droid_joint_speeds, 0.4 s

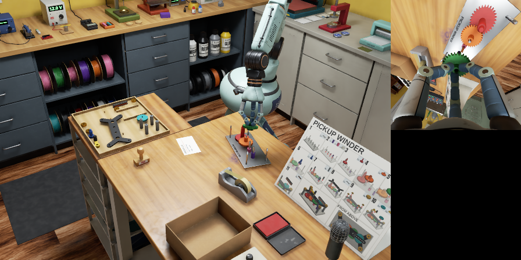R joints 82 21 113 30 26 -148, 78 -524 952, 12 -34 -93, 74 65 -15, 10, tips 0 -12 146, 11 9 146, -12 4 147. Torso joints 233. Base. Camera 502 -1824 1824, -38 73 -56, 88 47 1

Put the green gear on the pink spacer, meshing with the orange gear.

[-0.01, 0.05, -0.08, -0.12, 0.09, 0.13, 1.00, 0.000, -0.005, 0.003, 0.007, 0.003, 0.005, -0.003, 0.006, 0.005, 0.000, 0.000, 0.000, 0.000]
